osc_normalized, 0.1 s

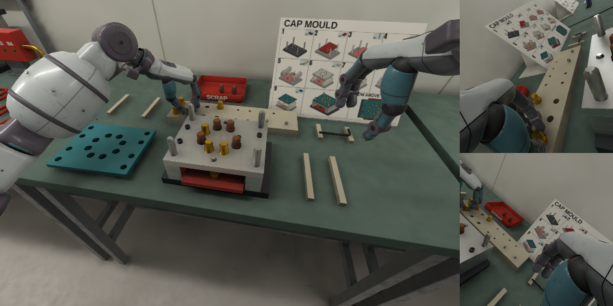R 605 -218 193, 12 2 -99, 98 15 12, 70, tips 22 13 153, 33 103 155, 9 103 154. L 829 176 54, 6 -10 -99, -55 83 -12, 9, tips 21 -43 153, 34 -75 155, 9 -71 154. Base. Camera 259 5 413, 71 4 -70, 6 -100 0

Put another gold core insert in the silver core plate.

[0.000, 0.000, 0.000, 0.000, 0.000, 0.000, -0.18, 0.000, 0.000, 0.000, 0.000, 0.000, 0.000, 0.000, 0.000, 0.000, 0.000, -0.001, 0.057, 0.000, 0.000, 0.000, 1.00, 0.001, -0.006, -0.001, 0.000, 0.000, 0.000, 0.000, 0.000, 0.000, 0.000, 0.000, 0.000]
